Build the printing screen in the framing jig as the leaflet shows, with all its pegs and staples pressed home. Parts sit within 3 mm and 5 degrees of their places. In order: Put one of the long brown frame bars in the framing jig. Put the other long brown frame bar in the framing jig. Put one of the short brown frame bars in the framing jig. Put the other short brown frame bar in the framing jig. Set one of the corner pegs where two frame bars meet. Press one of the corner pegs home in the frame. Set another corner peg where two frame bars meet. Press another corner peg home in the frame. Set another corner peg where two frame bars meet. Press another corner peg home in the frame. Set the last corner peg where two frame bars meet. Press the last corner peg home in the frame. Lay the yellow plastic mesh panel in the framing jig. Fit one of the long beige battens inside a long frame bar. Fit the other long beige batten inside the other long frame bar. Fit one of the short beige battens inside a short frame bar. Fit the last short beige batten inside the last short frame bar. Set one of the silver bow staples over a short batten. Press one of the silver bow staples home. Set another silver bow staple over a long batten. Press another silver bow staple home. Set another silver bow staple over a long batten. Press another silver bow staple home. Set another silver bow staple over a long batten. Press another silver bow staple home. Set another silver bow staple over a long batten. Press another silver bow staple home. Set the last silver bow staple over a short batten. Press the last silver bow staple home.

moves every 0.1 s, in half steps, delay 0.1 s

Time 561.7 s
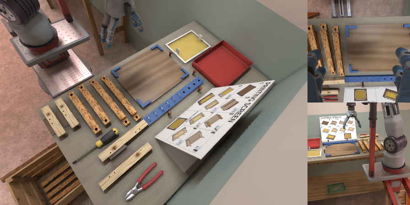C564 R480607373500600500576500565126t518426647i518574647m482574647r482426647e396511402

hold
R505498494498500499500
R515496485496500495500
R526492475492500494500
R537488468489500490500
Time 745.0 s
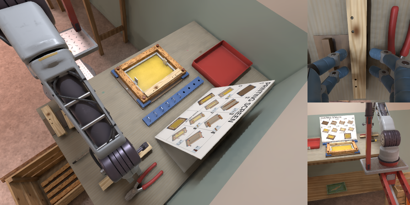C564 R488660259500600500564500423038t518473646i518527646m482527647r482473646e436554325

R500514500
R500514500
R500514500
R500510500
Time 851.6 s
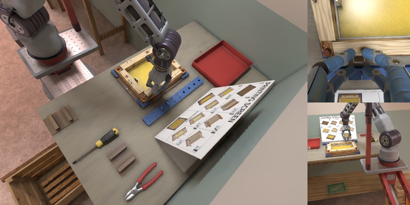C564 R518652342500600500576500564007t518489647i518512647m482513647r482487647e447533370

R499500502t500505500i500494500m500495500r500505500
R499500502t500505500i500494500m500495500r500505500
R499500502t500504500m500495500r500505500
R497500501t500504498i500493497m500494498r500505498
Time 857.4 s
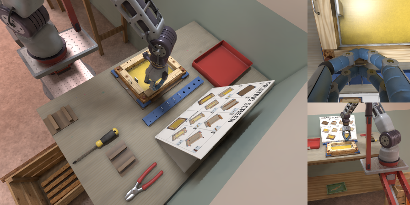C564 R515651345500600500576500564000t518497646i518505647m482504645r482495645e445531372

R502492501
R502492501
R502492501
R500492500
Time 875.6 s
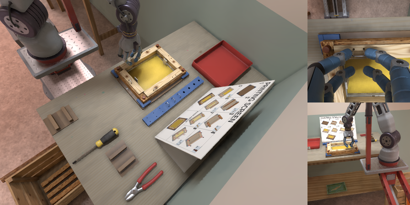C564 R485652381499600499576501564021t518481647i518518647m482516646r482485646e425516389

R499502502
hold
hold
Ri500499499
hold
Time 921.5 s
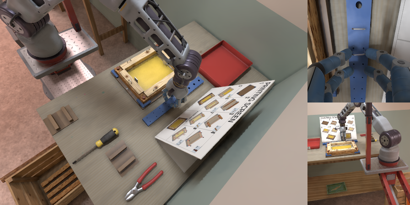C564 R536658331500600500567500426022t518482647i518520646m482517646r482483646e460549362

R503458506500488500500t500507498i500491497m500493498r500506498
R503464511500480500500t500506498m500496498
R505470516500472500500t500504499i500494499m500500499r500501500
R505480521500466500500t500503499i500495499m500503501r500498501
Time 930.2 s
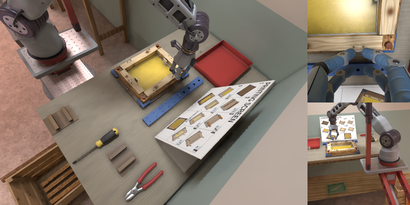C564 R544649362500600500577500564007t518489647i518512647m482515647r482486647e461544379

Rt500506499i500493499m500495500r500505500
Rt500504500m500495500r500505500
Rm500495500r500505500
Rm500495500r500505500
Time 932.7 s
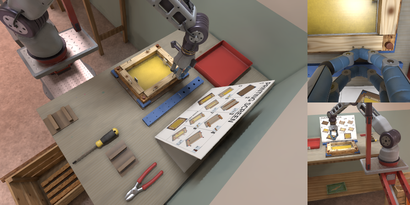C564 R544650362500600501577500564000t518497646i518506647m482505645r482496646e462545379

R498508499
R498510499
R498510499
hold
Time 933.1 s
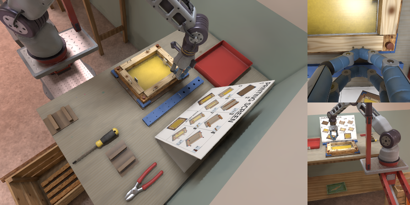C564 R544651361500600501577500564000t518497646i518506647m482505645r482496646e462545378

R498508499
R500508500
hold
hold
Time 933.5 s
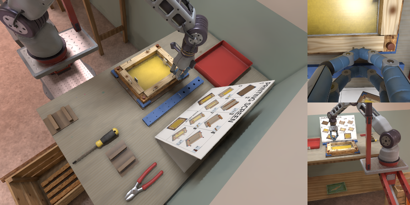C564 R544651361500600501577500564000t518497646i518506646m482505645r482496646e462546378

hold
R500508500
R500510500
R498512499
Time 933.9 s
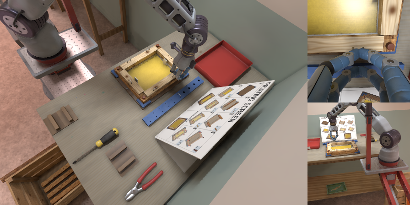C564 R544652362500600501577500564000t518497646i518506646m482505645r482496646e462546378

R498514499
R498516499
R498518499
R498520499
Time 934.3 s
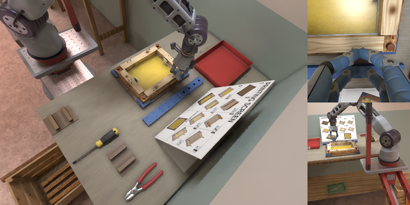C564 R544652362500600501577499564000t518497646i518506646m482505645r482496646e462546378

R498520499
R498520499
R498520499
R499520497
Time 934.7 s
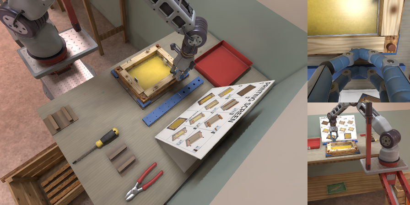C564 R544653362500600501577500564000t518497646i518506646m482505645r482496646e463547378

R499522497
R498524499m500459465
R498526499
R498528499i500455463
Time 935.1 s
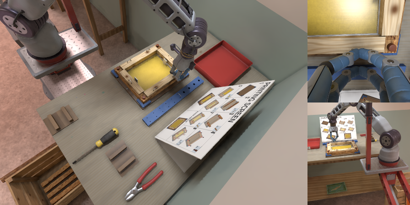C564 R544654361500600501577499564000t518497646i518505646m482504645r482496646e463547378

R498530499
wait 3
R498522499
R498514499
R498506499
R500498500
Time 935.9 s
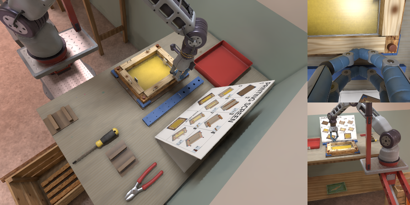C564 R544654361499600501577500564000t518497646i518505646m482504645r482496646e463547378

R500490500
R499486502i500454462m500459466
R499488502
hold
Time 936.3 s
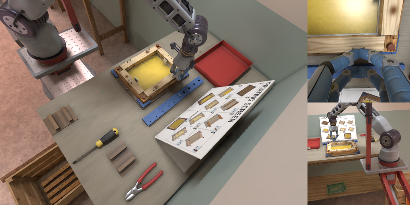C564 R544651362500600500577500564000t518497646i518506647m482504645r482496646e462546378

hold
hold
R501498494500506500500t500528480i500458467m500463471r500538470
R499494488500514500500t500510492i500479486m500482488r500518487
R499492484500522500500t500487500i500508498m500509500r500491499
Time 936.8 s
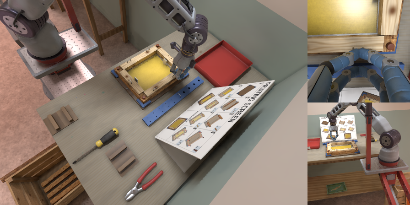C564 R544651361500600500578500562000t518497646i518506647m482505645r482495646e462545378

R499490484500528500500t500480501i500519500m500520501r500480501
R499494484500532500500
R500498482500534500500t500490501
R500502482500534500500
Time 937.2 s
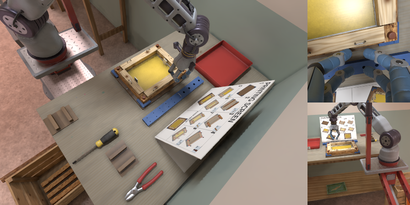C564 R544649358500600500590500545028t518477647i518521646m482522646r482478646e461545376

R499502484500534500500
R499500484500534500500
R501500485500534500500
R501500485500534500500
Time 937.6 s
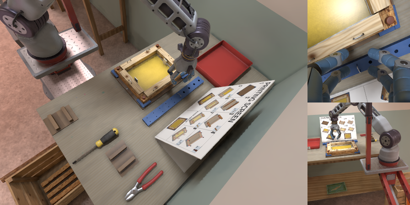C564 R544650354500600501598500521032t518476647i518524646m482525646r482476646e461546374

R499500484500534500500
R499500481500534500500
R499500481500534500500
R499500484500534500500
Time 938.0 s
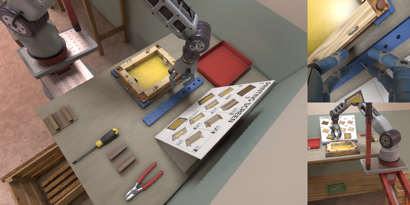C564 R544649350500600501600500496032t518476647i518524646m482525646r482476646e461547373

R499500484500534500500
R499500484500534500500
R500500482500534500500
R500500482500534500500
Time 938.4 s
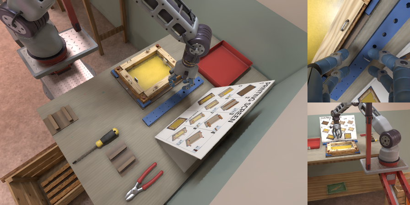C564 R544649347500600501596500471032t518476647i518524646m482525646r482476646e461547371

R500500482499534502500
R499500484499534502500
R499502484500534500500
R500500482498534499500
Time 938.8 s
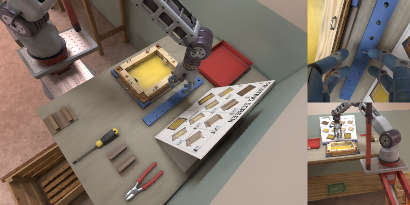C564 R544650343499600501586501448032t518476647i518524646m482525646r482476646e462548369

R500504482498534499500
R500518482500534500500
R500534479500530500500
R499546484500522500500
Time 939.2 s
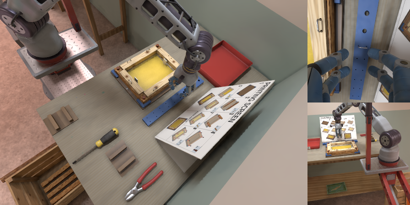C564 R544652339500600500570500429032t518476647i518524646m482525646r482476646e463551367

R500548491500512500500
R502546496
R501536498
R500526500
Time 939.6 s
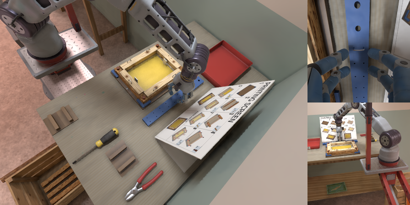C564 R544661337500600500564500423032t518476647i518524646m482525646r482476646e465555365

R500520500
hold
hold
R500500500
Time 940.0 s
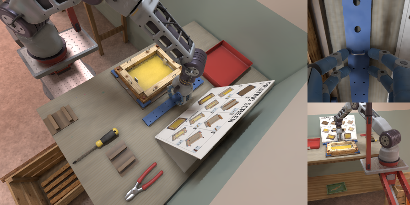C564 R544665337500600500564500424032t518476647i518524646m482525646r482476646e466556365

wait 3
Rt500503500i500497500m500497500r500503500
Rt500505500i500496500m500496500r500504500
Rt500505500i500496500m500496500r500504500
Rt500504500i500496500m500496500r500504500
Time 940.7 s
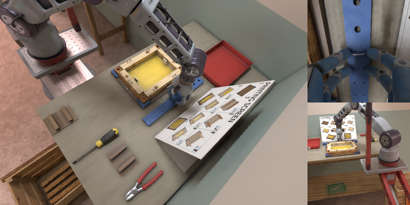C564 R544665337500600500564500424025t518480647i518521646m482521646r482479646e466556365

Rt500502499i500497499m500497499r500503499
Rt500505498i500492498m500492498r500508498
Rt500505498
Rt500505499
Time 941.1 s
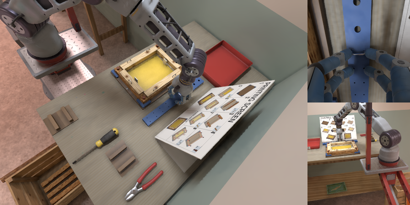C564 R544665337500600500564500424021t518482646i518518646m482515645r482486645e466556365

Rt500506499i500493498m500497499r500503499
Ri500492498
Rt500506498
Rt500504499i500495499m500502501r500499501
Rr500498501
Rt500503499i500496499m500503501r500497501
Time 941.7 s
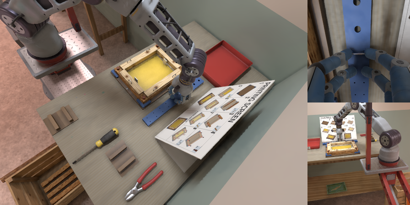C564 R544665337500600500564500424021t518482647i518519647m482514645r482487645e466556365

Rt500502499i500497499m500503501r500497501
Rm500503501r500497501
Ri500498499
R500498500t500503499i500497499m500501500r500499500
R499492502t500504499i500494498m500498499r500502499
R499488502
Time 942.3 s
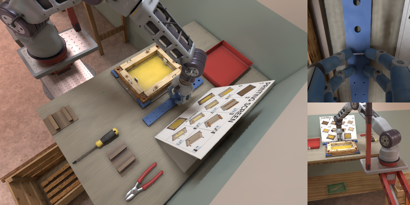C564 R544665337500600500564500424021t518482646i518519646m482516646r482484646e466556365

R500488500
R500490500m500499500
R500490500
R500492500
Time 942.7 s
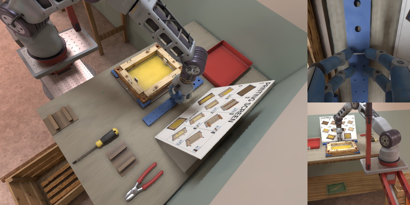C564 R544662338500600500564500424021t518482647i518519646m482515645r482486645e465555365

hold
hold
R500500500
Ri500495499m500501500
R500492500t500503499i500496499r500499500
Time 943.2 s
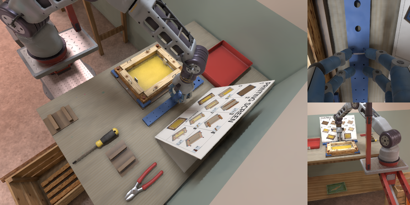C564 R544661337500600500564500424021t518482647i518519646m482514645r482486645e465555365

R500476500
R500458504r500499501
R500448509i500495498m500499500r500501500
R498448521t500504499
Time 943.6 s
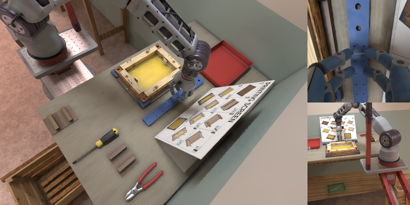C564 R544654338500600500564500424021t518482647i518519646m482515645r482485645e463551367

R493456535
R490468549i500495499
R491486556
R490498562t500502499i500496499m500502500r500499500
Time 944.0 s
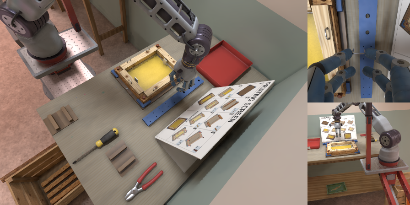C564 R542647348500600500564500424020t518482647i518519646m482514645r482486645e460545372

R489502560i500497499m500502501r500498501
R489500560m500503501r500497501
R489502560t500503499i500496499m500500501r500499500
R489500564t500504499i500494498m500498499r500502499
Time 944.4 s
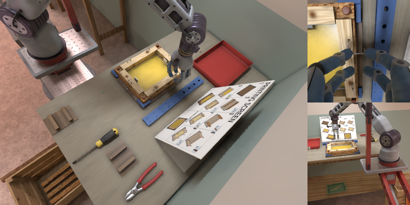C564 R540647361500600500564500424021t518482646i518519646m482517646r482484646e458541378

R489502564
R489502564
R489502564
R492500563
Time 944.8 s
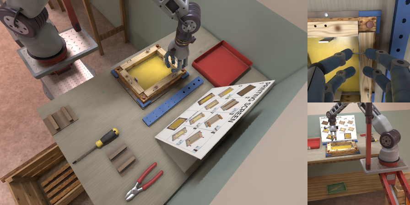C564 R537648374500600500564500424020t518482647i518519646m482514645r482486645e456538385

R492498563
R491500561
R491500556
R491504547t500503499i500495499r500499500
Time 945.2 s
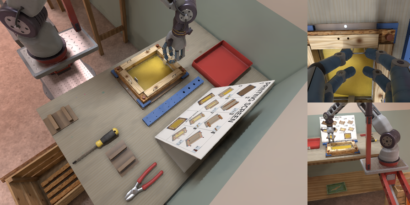C564 R536648387500600500564500424020t518482646i518519646m482514645r482486645e455536391

R493510539m500501500
R495514527m500501501
R495516518
R497512510
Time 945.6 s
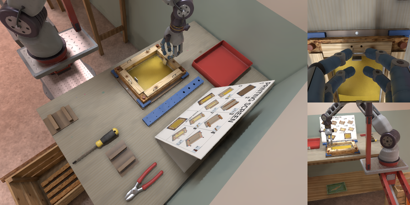C564 R534650393500600500564500424020t518482646i518519646m482515645r482485645e455536394

hold
R500502500i500496499r500500501
Rr500499501
Rt500502500m500501500
R499500497501500498500i500497499r500499500
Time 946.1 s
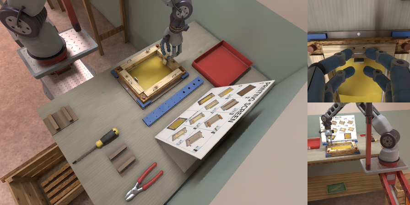C564 R534651394500600500564500424021t518482647i518519647m482516646r482485646e455536394

R497502496502500496500m500502500
R496504495503500495500t500502499i500498499r500498500
R496506498503498495500
R496504498505498496500t500501499
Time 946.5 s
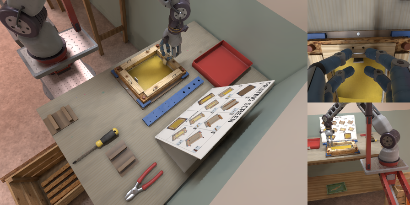C564 R534652393503600502565500424021t518482647i518519646m482517646r482483646e454535394

R498504499505500496500t500502499i500496499m500499500r500501500
R498502499502500496500t500504498i500494498m500497499r500504499
Rt500504499i500494499
R500500500
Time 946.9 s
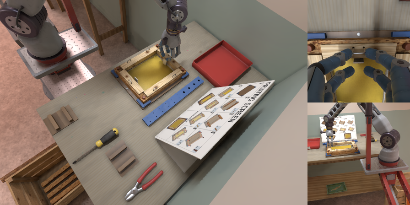C564 R533652393505600504565499424020t518482646i518518646m482515645r482486645e453535393

Rr500501500
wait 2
R500504500t500503499i500496498r500499500
Ri500497499m500501501r500498501
R500504500t500502500m500502501
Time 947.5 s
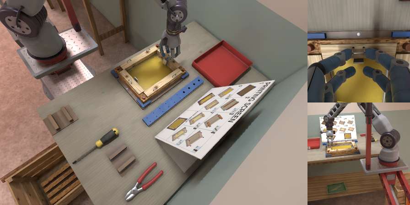C564 R533653393505600504565499424020t518482647i518518646m482515645r482486645e454535393

R502504501i500498500r500498501
R500506500r500498500
R500504500t500501499m500502500r500498500
R500502500
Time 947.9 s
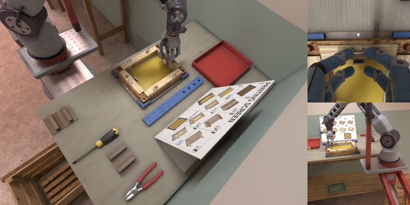C564 R533654393505600504565499424021t518482647i518519647m482517646r482483646e454535393

Ri500498499
R500502500t500502500i500497499m500499500r500501500
Rt500504499i500494498m500496499r500504499
hold
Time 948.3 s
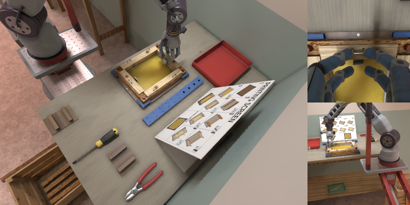C564 R534654393505600504565499424020t518482647i518519646m482517646r482484646e454535393

hold
Rt500502499i500497499m500500501r500499500
Rt500499500i500501500m500502500
Rm500503500r500497500
Rt500499500i500501500
Rt500499500i500501500m500503500r500497500
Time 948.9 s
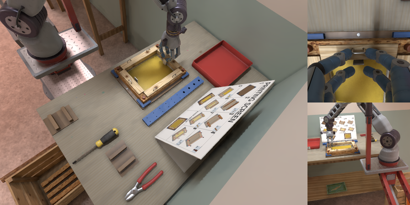C564 R533654393505600504565499424022t518481647i518520647m482516645r482484645e454535393

Rt500498500i500502500
Rt500495500i500505500m500505501r500495501
Rt500495500i500504500m500505501r500494501
hold
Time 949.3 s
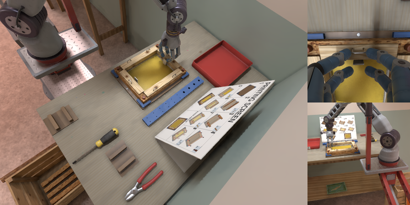C564 R533654393505600504565499424029t518478647i518523647m482520646r482480646e454535393

Rm500503501
Rr500498500
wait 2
R500494500
R500488500
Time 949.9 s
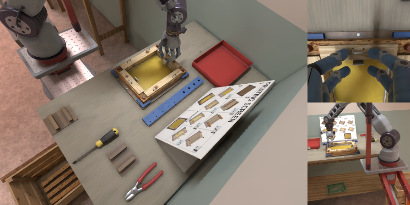C564 R533654393505600504565499424033t518475647i518524647m482524647r482476646e454535393

R500484500
R502486501499500502500
R504488502497502505500
R504490505496502507500
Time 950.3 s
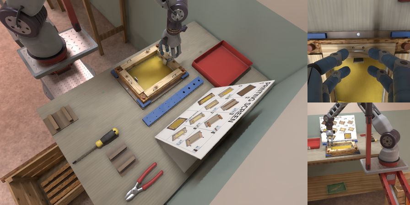C564 R534651393504600503565500424033t518475647i518524647m482524647r482476646e453535393

R504488505497500505500
R503488504495500504500
R502492501
hold
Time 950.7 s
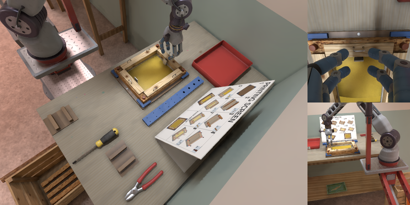C564 R534649394500600500565500424033t518475647i518524647m482524647r482476646e454535395

hold
hold
R498500499t500504500i500497500m500496500r500502501
Rt500505500i500495500m500495500r500504501
Rt500505500i500495500m500494500r500505500
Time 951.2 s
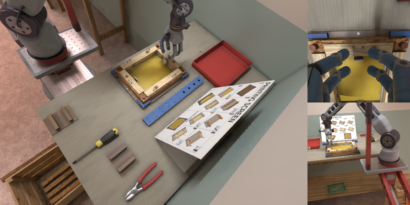C564 R534649393500600500564500424027t518479647i518522647m482521647r482477647e454535394

R501500498t500505500i500495500m500494500r500506500
Rt500505500i500495500m500494500r500506500
Rt500505500i500495500m500494500r500505500
Rt500505500i500495500m500494500r500506500
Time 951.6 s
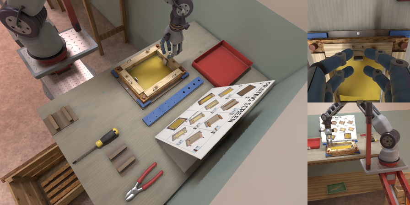C564 R534649393500600500564500424015t518485647i518516647m482514647r482484647e454535394

Rt500505500i500495500m500494500r500506500
Rt500505500i500495500m500494500r500506500
Rt500505500i500495500m500494500r500506500
Rt500505500i500495500m500495500r500506500
